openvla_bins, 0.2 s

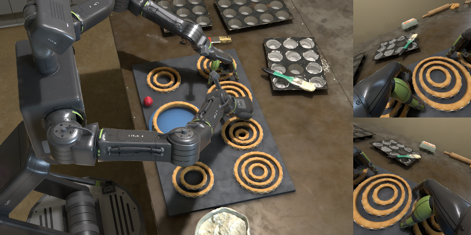R 216 -19 1898, -7 35 93, 97 -19 14, 63, tips 15 -8 124, 15 97 126, 6 44 75, -10 40 66, -22 39 59. L 176 -142 1998, 9 85 52, -97 19 -14, 64, tips 15 8 124, 15 -100 126, 6 -43 74, -10 -40 66, -21 -39 59. Base. Camera 2288, 0 -63 -77

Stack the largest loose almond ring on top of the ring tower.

128 131 132 128 128 128 168 128 128 128 128 128 128 128 128 128 128 128 128 128 128 128 128 132 133 128 128 128 171 128 128 128 128 128 128 128 128 128 128 128 128 128 128 128 128 128 128
